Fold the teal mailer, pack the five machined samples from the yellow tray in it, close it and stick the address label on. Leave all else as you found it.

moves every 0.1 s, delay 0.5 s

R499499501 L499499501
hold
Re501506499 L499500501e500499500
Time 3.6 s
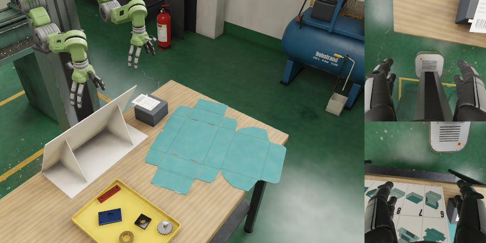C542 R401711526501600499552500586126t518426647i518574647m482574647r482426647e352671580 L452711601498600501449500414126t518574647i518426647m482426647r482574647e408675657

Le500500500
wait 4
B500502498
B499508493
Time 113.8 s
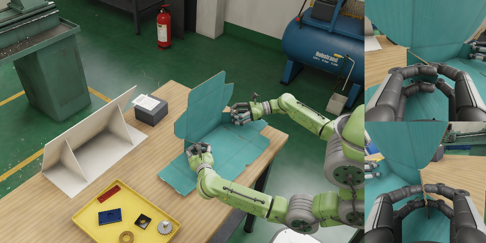C542 R558742528405529495498510599000t517490630i518504629m482508632r482493632e663715467 L514742476486528595598489518000t517508634i518510614m482511616r482511637e597720386

R503499502500501500500t502515487i499486490m499483489r499515490 Lt501484487i500504502m500501503r500472478
Rt501505496i500495497m500494497r500506497 Lt501494496i500502501m500501502r500489494
Rt500499500i500500501m500500501r500499500 L498499497t500501500i500501500m500500501r500501500
Ri500501500m500501500r500499500 Lt499501499i500499500m500499500
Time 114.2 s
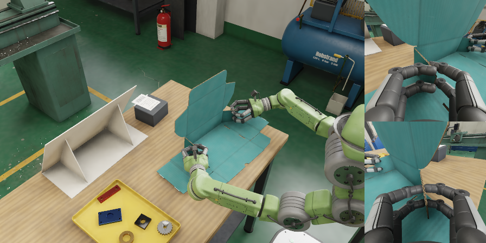C542 R559742531405530490491507599000t517490630i518504629m482507632r482493633e661715472 L511743474492529595599494510000t518510636i518510615m482512615r482513639e591720388

Rt499499499i500502499m500502499r500498499 Lt499501499i500498501m500498501r500501499
Rt500499498i500503499m500502499r500498499 Lt500501498i500497501m500497501r500501498
Rt500495499i500506500m500507499r500494499 Lt500503498i500492504m500491505r500504497
Rt501492501i500512501m500510499r500490499 Lt501507496i500482510m500478511r500505493
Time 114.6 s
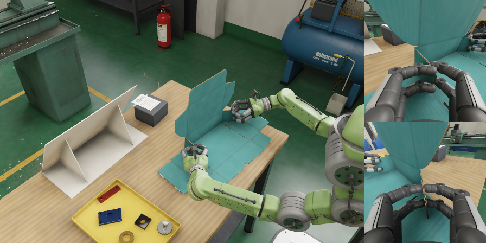C542 R559742532405530490492506599000t517489630i518505629m482508633r482492633e661715472 L511743474491530595599494511000t518512637i518510615m482512615r482515640e591720388

Rt501488501i500516501m500514499r500486499 Lt501509495i500476512m500467514r500507493
Rt501486501i500518501m500516499r500484499 Lt500511497i500472510m500468510r500509495
Rt501490501 Lt500511499i500476506m500478505r500510498
Li500485503
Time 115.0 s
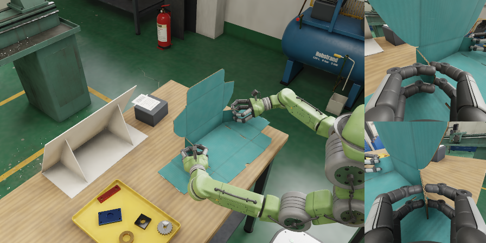C542 R559742532405530490492507599006t517487629i518508629m482511632r482489632e661715472 L511743473490530595599495512000t518515636i518506616m482509616r482517638e591720388

Rt500498501 Lm500496501
Lt500500501
Rt500500499 Lt500499500
Rt500501499 Lt500499499
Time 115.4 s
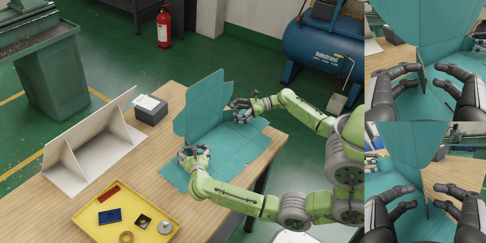C542 R559742532405530490492507599036t518473630i518525630m482526631r482474631e661715472 L510743473490530595599495512028t518526631i518481628m482477629r482525631e591720388

hold
Rt500504500i500497500m500497500r500503500 L501500498
R501499499501498500500t500506500i500495500m500495500r500505500 L503501491498503501500
R501499498502496500500i500495500m500495500r500505500 L503503483497506502500
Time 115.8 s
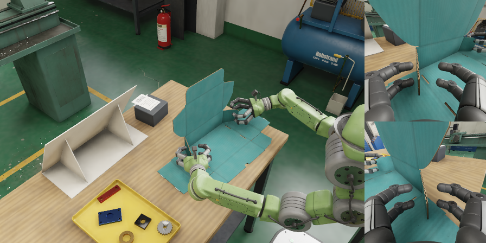C542 R559742532405530490492507599044t518469631i518530631m482530631r482470631e661715472 L511743473490530595599495512044t518531632i518470630m482470631r482530631e591720388

R501499499502495501500t500503500i500495500m500495500r500505500 L498503481497508502500
R500499499502495501500t500502500i500495500m500495500r500505500 L491504482498510502500
R500499500503495501500i500495500m500495500r500505500 L483504486499512501500
R500500500503495500500t500502500i500495500m500495500r500505500 L478504490499513500500
Rt500503500i500495500m500495500r500505500 L476502495500514499500
R501500500500499500500t500504500i500495500m500495500r500505500 L477501501499515500500
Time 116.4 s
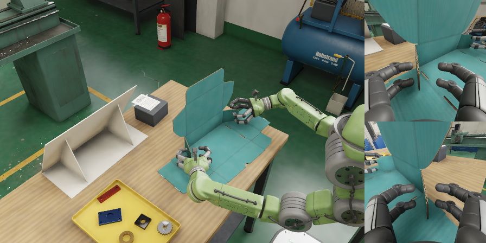C542 R559742531405530488489505599034t518475631i518525630m482526631r482474631e660715474 L511744469494532594600497507044t518530631i518470630m482470631r482530631e590719387

Rt500504500i500495500m500495500r500505500 L481500509498515500500
Rt500504500i500495500m500495500r500505500 L484499515498514501500
Rt500504500i500495500m500495500r500505500 L487499520497512501500
Rt500504500i500495500m500495500r500505500 L489499520496509501500
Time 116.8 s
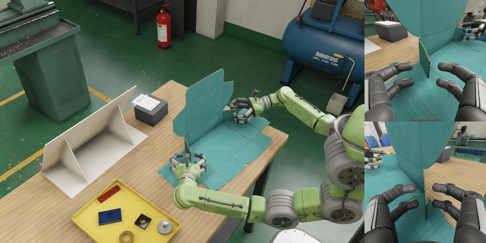C542 R559742531406530482482502598026t518478631i518519630m482520631r482480631e659715476 L504746464510534594599498490044t518530631i518470630m482470631r482530631e572715389

Rt500504500i500495500m500495500r500505500 L494499513497506501500
Rt500504500i500495500m500495500r500505500
Rt500505500i500495500m500495500r500505500
Rt500505500i500500499m500495500r500500499
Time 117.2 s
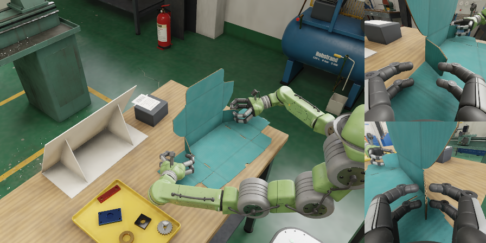C542 R559742531406529482482502598015t518483631i518513631m482514631r482486631e659715476 L497746469529534589595498469044t518530631i518470630m482470631r482530631e551704396

R501499499t500505500i500501499m500499499r500500499
Rt500505500m500500499
Rt500503497i500491496m500492495r500510495
Rt500508493i500482489m500483489r500518489
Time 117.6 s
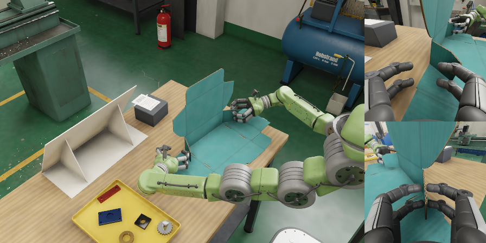C542 R559742531406529482482502598005t518488631i518508631m482508631r482491631e659715476 L495747473536537586593497462044t518530631i518470630m482470631r482530631e545700399

Rt500512489i500476482m500476482r500523483
Ri500478484m500478483 L506498506499500499500
L514498515498500498500
Ri500479485 L520498521498500498500
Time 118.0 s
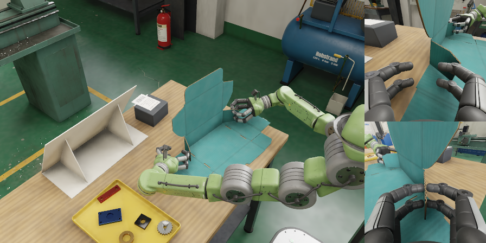C542 R559742531406529482482502598000t518493631i518509631m482508631r482491631e659715476 L495746473536537586593497463044t518530631i518470630m482470631r482530631e545700399

L522499522
L522498521
L522499521
L521499519
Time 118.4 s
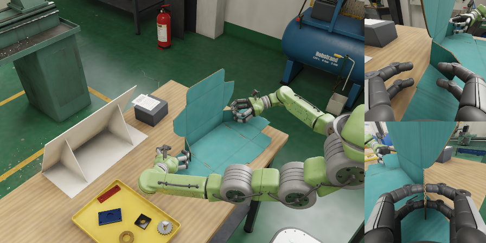C542 R559742531406529482482502598000t518492630i518506630m482506630r482492631e659715476 L496746475536538585593496463044t518530631i518470630m482470631r482530631e547700400

L520498518
L515498512
hold
hold
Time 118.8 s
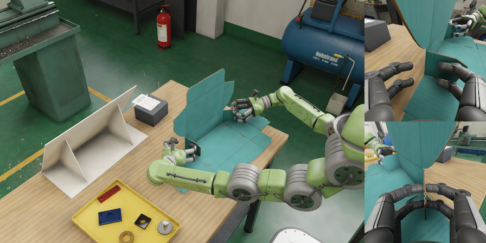C542 R559742531406529482482502598000t518492630i518506630m482506630r482492631e659715476 L504746484536539585593494463043t518530630i518470630m482470631r482530631e554704403

hold
hold
hold
R501498499498501500500 L503500500500498500500
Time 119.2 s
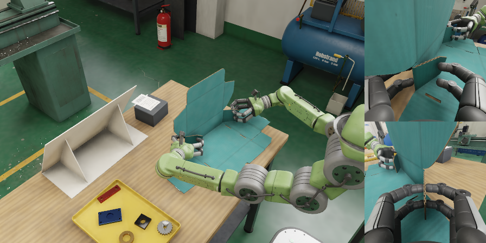C542 R559742531406529482482502598000t518492630i518506630m482506630r482492631e659715476 L511746490536539585593494463043t518530631i518470630m482470631r482530631e559706404

R500498498496502499500 L504500500500497500500
R500498495495504499500 L505500499500497500500
R499498492495505500500 L505499499500496500500
R498498490494507501500 L506500500500496500500
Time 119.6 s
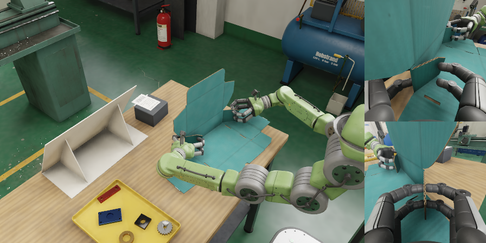C542 R559742531406529482482502598000t518492630i518506630m482506630r482492631e659715476 L511746490536538585593494463044t518530631i518470630m482470631r482530631e559706404

R496499489493509502500 L506499500500496500500
R494500488493511503500 L505499499500496500500
R490499486494512504500 L504499499500496500500
R488499486495514505500 L503499499
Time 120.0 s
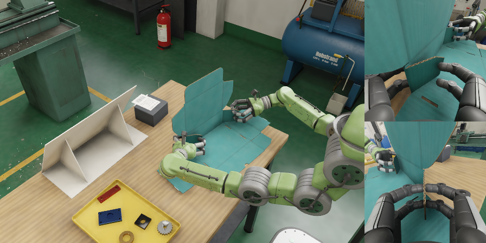C542 R559741530406529485487509599000t518492630i518506630m482506630r482492630e660715474 L512746490532539586594494467044t518530631i518470630m482470631r482530631e563709403

R487500488496514507500
R490500491497510506500t500514489m500478485r500522484
R495500495498505504500 L502501501i500501501
R504499503501498499500
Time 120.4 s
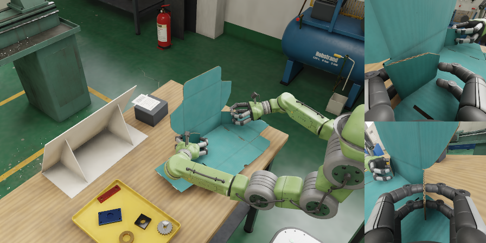C542 R556741525404526496500517599000t518492631i518506630m482506630r482492630e664716466 L514746490527539588596494473044t518530631i518470630m482470631r482530631e567711401

R511498511503491495500
R514498518505488494500 Li500502500
R513498520506488496500 Li500502500r500499500
R509500517506490498500 Li500501500
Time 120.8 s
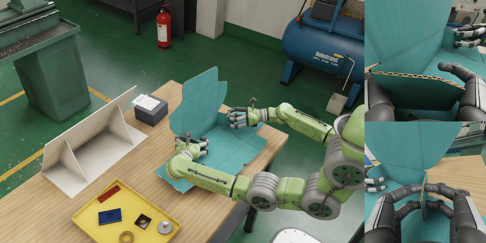C542 R553741523403521510514521597000t518491631i518506631m482507629r482492630e667717461 L514746490527538588596494474045t518530631i518469630m482469631r482530631e568711401

R506500513505491499500
R503500507504495499500
Li500499500
hold
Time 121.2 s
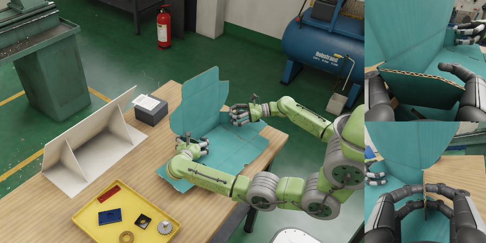C542 R557741528404528498502513599000t518492630i518506631m482506630r482492630e663715467 L514746490527539588596494473044t518530631i518470631m482469631r482530631e568711401

R501500500500500500500
hold
hold
Rt501514488i500479483r500522484
